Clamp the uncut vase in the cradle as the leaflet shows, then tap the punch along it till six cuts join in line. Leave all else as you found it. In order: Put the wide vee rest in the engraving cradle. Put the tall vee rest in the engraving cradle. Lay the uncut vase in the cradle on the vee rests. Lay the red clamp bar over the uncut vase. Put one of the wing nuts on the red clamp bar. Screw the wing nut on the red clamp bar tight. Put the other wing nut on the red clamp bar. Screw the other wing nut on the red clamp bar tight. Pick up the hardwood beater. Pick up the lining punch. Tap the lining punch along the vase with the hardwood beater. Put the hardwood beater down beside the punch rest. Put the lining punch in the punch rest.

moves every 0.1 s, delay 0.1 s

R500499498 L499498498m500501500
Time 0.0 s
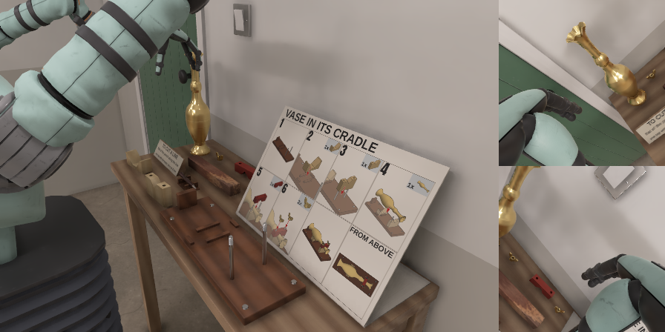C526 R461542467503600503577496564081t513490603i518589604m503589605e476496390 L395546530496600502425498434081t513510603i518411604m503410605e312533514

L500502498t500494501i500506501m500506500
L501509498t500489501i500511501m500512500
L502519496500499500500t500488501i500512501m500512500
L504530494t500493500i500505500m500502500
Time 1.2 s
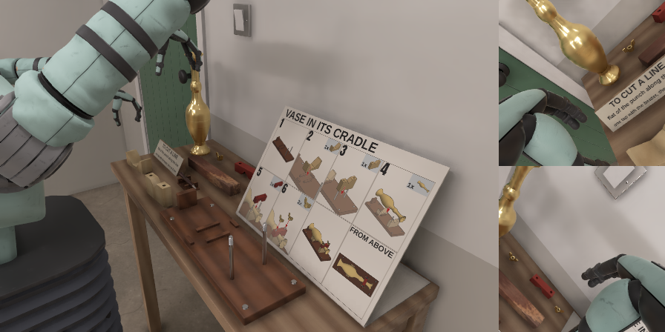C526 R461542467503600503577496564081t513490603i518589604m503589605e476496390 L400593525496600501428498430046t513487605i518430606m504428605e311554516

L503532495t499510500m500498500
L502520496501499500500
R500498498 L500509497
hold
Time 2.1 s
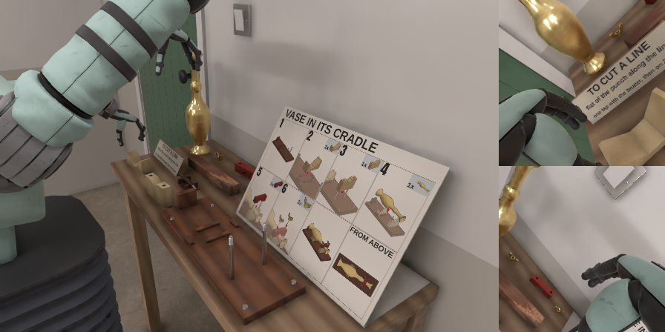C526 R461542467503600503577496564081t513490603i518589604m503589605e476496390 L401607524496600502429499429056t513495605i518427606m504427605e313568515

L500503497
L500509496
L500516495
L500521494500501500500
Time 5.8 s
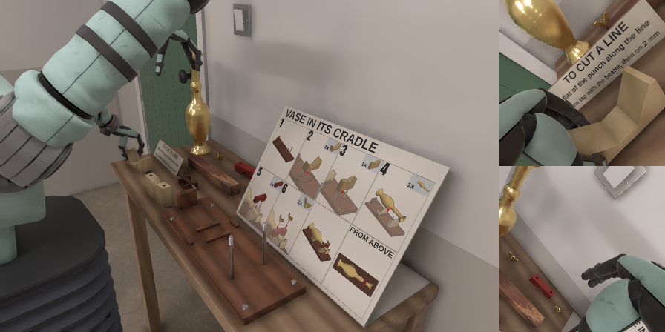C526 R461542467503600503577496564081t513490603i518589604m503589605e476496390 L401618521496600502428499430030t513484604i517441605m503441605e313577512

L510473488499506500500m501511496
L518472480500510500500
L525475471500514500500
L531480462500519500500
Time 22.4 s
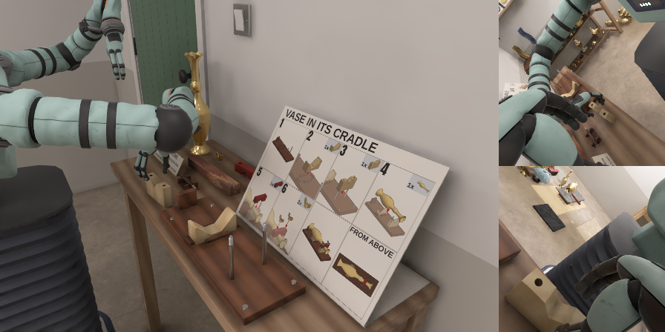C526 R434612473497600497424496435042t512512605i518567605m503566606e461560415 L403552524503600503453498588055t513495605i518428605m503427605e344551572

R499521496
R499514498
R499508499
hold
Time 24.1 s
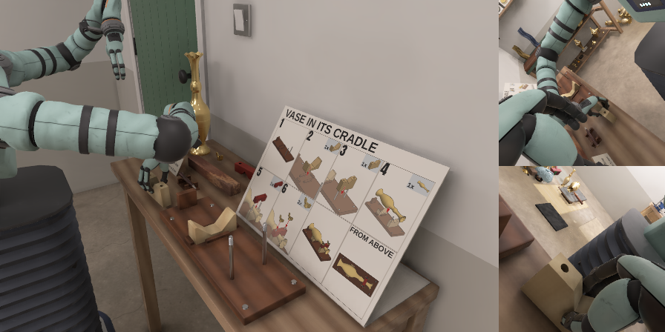C526 R434620471497600497424496435018t513525604i517556605m503556605e460565414 L403552524503600503453498588055t513495605i518428605m503427605e344551572

R503476493500503500500t501520493i500486496
R508471487500507500500t501518494i500488497m501493498
R514467480500512500500t501516495i499489497m500494498
R521468472500517500500t500514495i499491497m500495498
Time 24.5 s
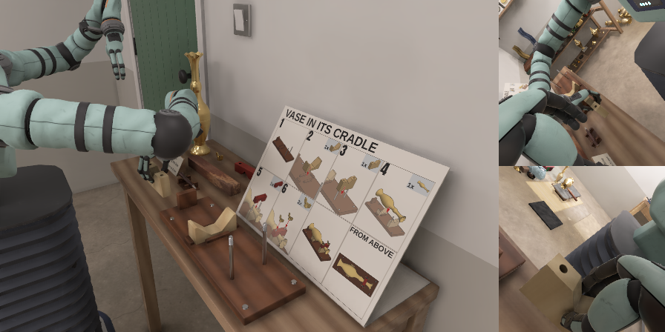C526 R437610468497600498419496441019t513525604i518556605m503556605e462561409 L403552524503600503453499588055t513495605i518428605m503427605e344550572

R528473465500522500500t500512496i500492497
R533476460500525501500t500511497i500493498m500496499
R535479458499526501500t501513496i500492497m501495498
R535482457499526500500t501517495i500490497m501494498
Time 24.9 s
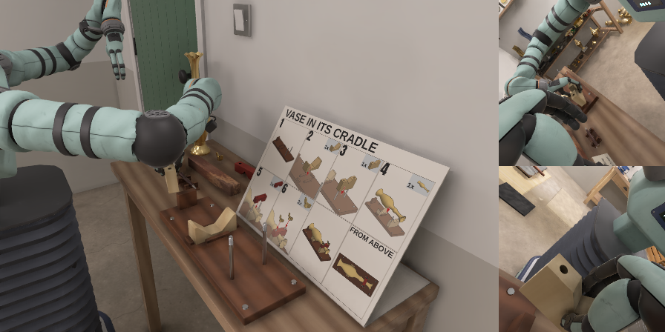C526 R452598453496600500404496472020t513524604i518556605m503556605e462555388 L403552524503600503453499588055t513495605i518428605m503427605e344551572

R534484457499526500500
R534485457499527500500t501520494i500488497m500492498
R533485456500527500500t501520493
R533485455500527500500
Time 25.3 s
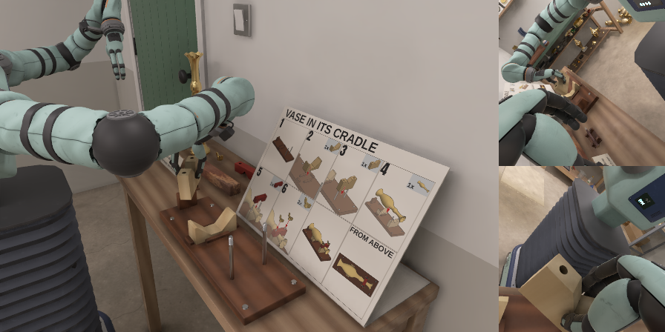C526 R470591433495600501401495514019t513524604i518555605m504556605e456548368 L403552524503600503453499588055t513495605i518428605m503427605e344551572

R533484455499527500500t502518494
R533485456499527499500t501515495i499490497m500493497
R533487457499527499500t501513496i499492498m500494498
R532492459499526500500t501512497i499493498m500495498
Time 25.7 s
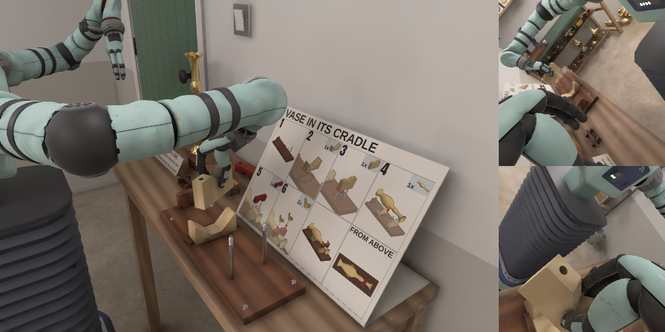C526 R487585413496600503416495554019t513524604i518555605m503556605e448542356 L403552524503600503453498588055t513495605i518428605m503427605e344551572

R530498461499524500500t501511497i499494498
R526502467499521499500t501510497m500496498
R518506476500516499500i500495499
R510508485500510500500i500494499
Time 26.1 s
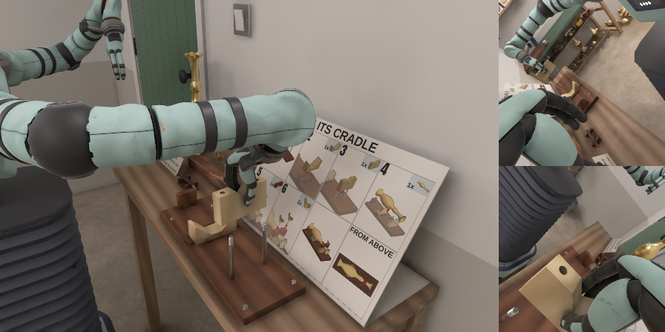C526 R502585395497600504439495579020t513523604i517555605m503556605e445540352 L403552524503600503453498588055t513495605i518428605m503427605e344551572

R504507494499505500500t501514496i500492498m500495499
R501504499t501515495i500490497m500494498
hold
Rt501515496
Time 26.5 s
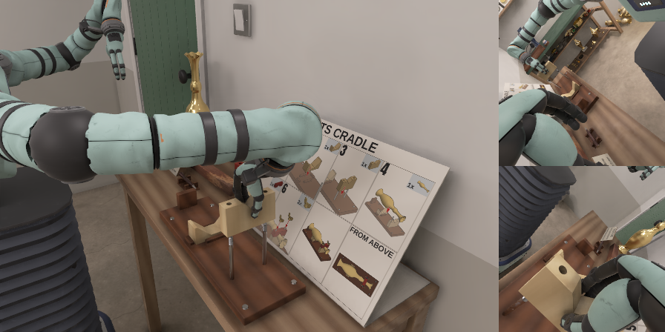C526 R504589392497600504445495583019t513524604i518555605m503556605e446542352 L403552524503600503453498588055t513495605i518428605m503427605e344551572

hold
hold
Rt501514496i499492498
Rt501513496
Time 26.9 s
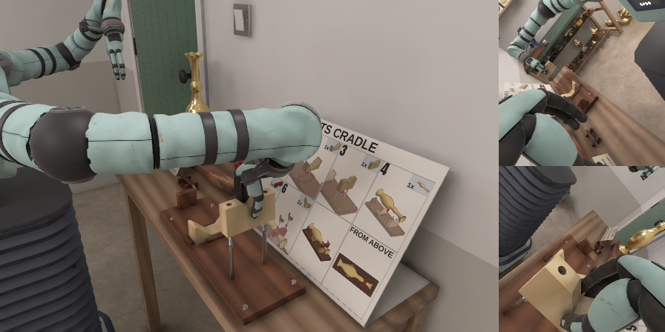C526 R504589392497600503445496583019t513524604i518555605m503556605e446542352 L403552524503600503453498588055t513495605i518428605m503427605e344550572

R497497502t501512497i499493498m501495499
hold
Rt501511497
Ri500494498
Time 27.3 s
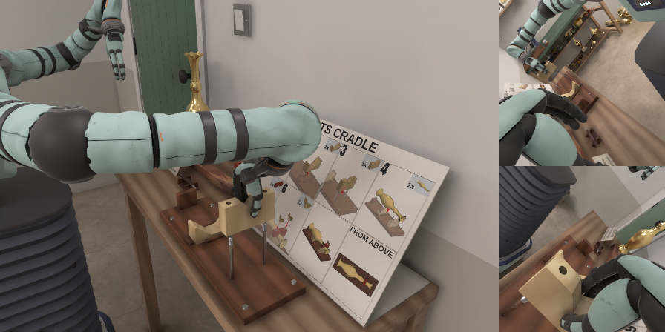C526 R504588392497600503445496583020t513524604i517555605m504556606e445542352 L403552524503600503453498588055t513495605i518428605m503427605e344550572

Rt501510497m500496498
R498499500t501509498i500495499
R499502500502499501500
R500505501503498501500t501513496i500493498m500495498
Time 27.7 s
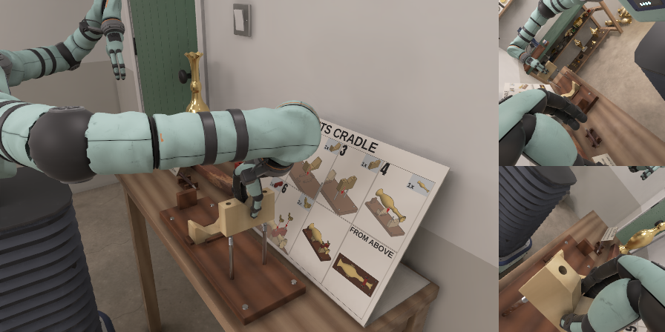C526 R504589392497600504445495583020t513523604i518556605m504556605e445542352 L403552524503600503453498588055t513495605i518428605m503427605e344550572

R500504500i500492498
R499502500
R499500500
R499499500
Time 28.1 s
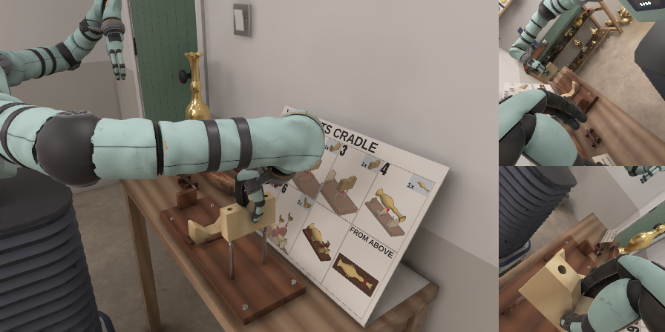C526 R505591392496600506443493582019t513524604i518555605m504556605e446543353 L403552524502600503453498588055t513495605i518428605m503427605e344551572

R499499501
R499499502
R497499502
R496499502500500500500
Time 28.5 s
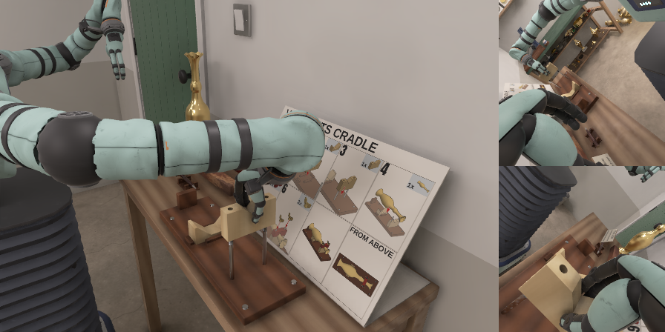C526 R505591393496600506443493582019t514524604i518555605m504555605e447544353 L403552524503600503453498588055t513495605i518428605m503427605e344550572

R497499500
R497498499
R498498498
R499498499
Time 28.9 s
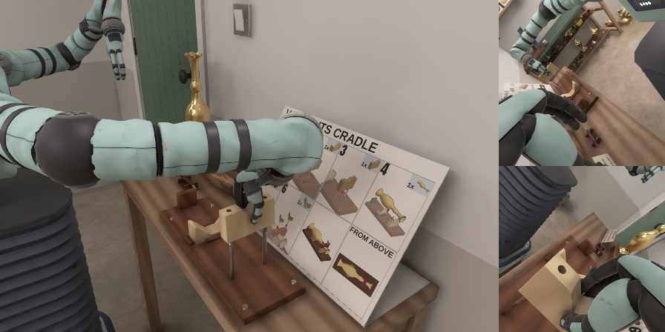C526 R504592392496600506443493582020t513524604i518555605m504555605e446544353 L403552524502600503453498588055t513495605i518428605m503427605e344551572

R500498501
R500499502
R499500501
R497500501
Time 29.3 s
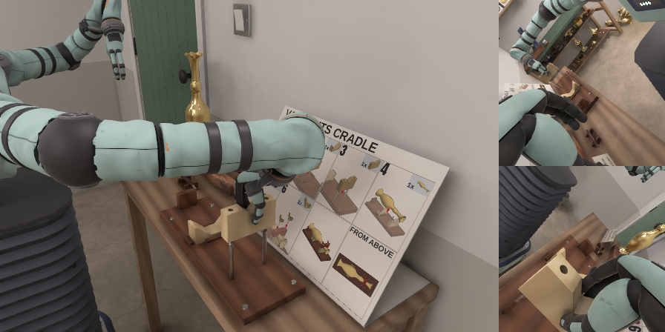C526 R505592393496600506443493582020t513524604i518555605m504556605e447544353 L403552524503600503453498588055t513495605i518428605m503427605e344550572

hold
R498498500
hold
hold
R498502500
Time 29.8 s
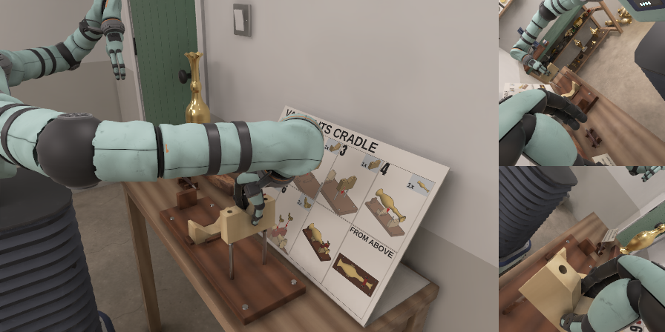C526 R505593393496600506443493582020t513524604i518555605m504555605e447544353 L403552524503600503453498588055t513495605i518428605m503427605e344551572

R498505500500499501500
R498504500
R499502500
R499501499
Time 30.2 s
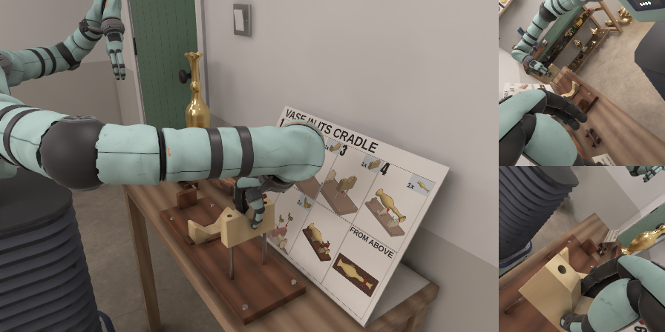C526 R504595392495600506443492582020t513524604i518555605m504555605e447545354 L403552524502600503453498588055t513495605i518428605m503427605e344551572

hold
R499499501
R499499502
R498499502
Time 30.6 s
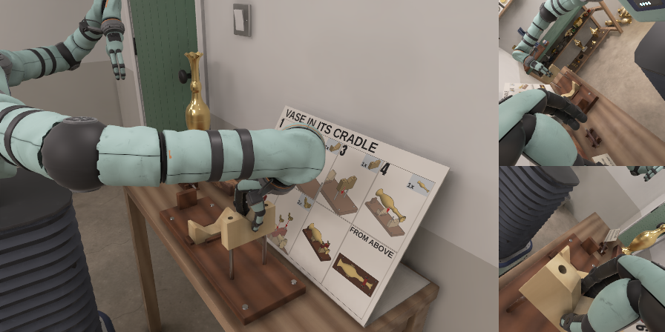C526 R505596392495600506443492582019t513524604i518555605m504555605e447546354 L403552524503600503453498588055t513495605i518428605m503427605e344550572

R497499501
R496500500
R497500499
R498498498
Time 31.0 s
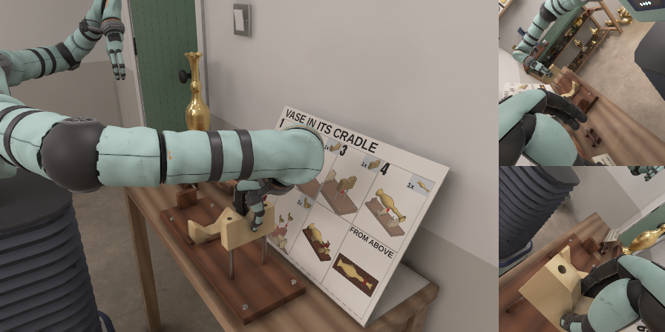C526 R504596393495600506443492582020t513523604i518555605m504555605e447546353 L403552524502600503453498588055t513495605i518428605m503427605e344551572

R499498498
R500498500
R500499502
R499500501
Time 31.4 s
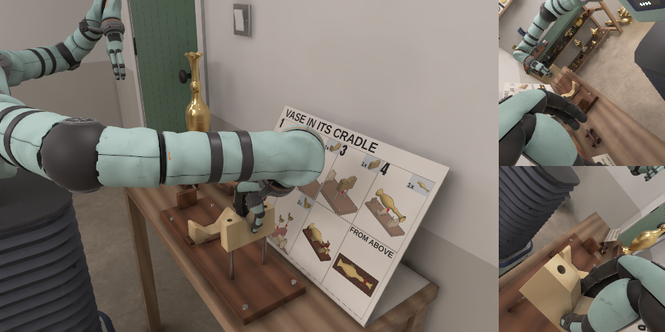C526 R505596392495600506443492582019t513524604i518555605m504556605e447546354 L403552524503600503453498588055t513495605i518428605m503427605e344550572

R498501500
hold
hold
hold
